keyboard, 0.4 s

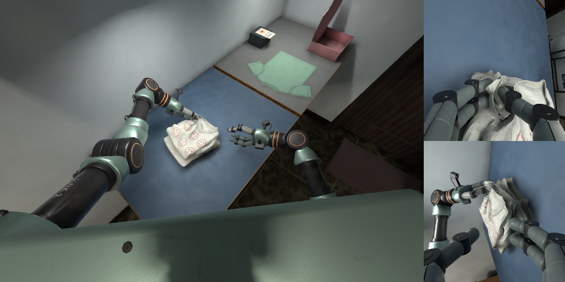R 85 576 356, -87 34 35, 34 94 -6, 40, tips 0 -29 145, 12 28 147, -12 28 146. L -85 631 483, 70 71 -2, 58 -59 -56, 2, tips 0 10 144, 12 -9 146, -12 -10 146. Base. Camera 1476, 0 87 49, 100 0 0

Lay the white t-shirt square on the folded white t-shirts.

L> a2 r3 w3 z21 thumb 0 12 2 index 0 -8 1 middle 0 -11 1
